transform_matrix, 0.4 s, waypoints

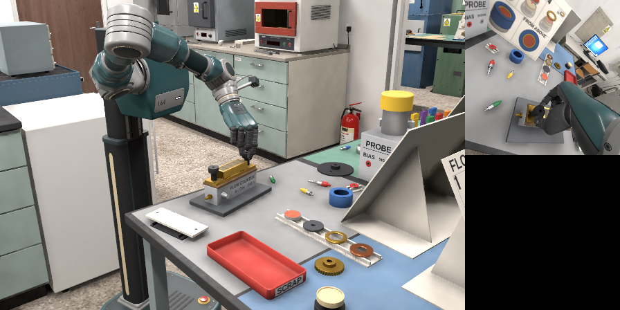R 449 -68 111, 0 0 -100, 91 -41 0, 10, tips 15 30 124, 16 65 125, 7 44 67, -10 40 59, -21 40 54. Base. Camera 1084 -1031 524, -54 77 -34, 82 57 -2
matrix: 0.407 0.914 0.002 0.449 0.914 -0.407 -0.001 -0.068 0.000 0.002 -1.000 0.111; gripper: 0.010; thumb: 0.015 0.030 0.124; index: 0.016 0.065 0.125; middle: 0.007 0.044 0.067; ring: -0.010 0.040 0.059; little: -0.021 0.040 0.054
base: 0.000 0.000 0.000

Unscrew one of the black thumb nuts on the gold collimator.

matrix: 0.366 0.930 0.001 0.449 0.930 -0.366 0.000 -0.067 0.000 0.001 -1.000 0.112; gripper: 0.000; thumb: 0.018 0.052 0.117; index: 0.019 0.042 0.117; middle: 0.007 0.045 0.063; ring: -0.010 0.041 0.057; little: -0.021 0.041 0.051
base: 0.000 0.000 0.001
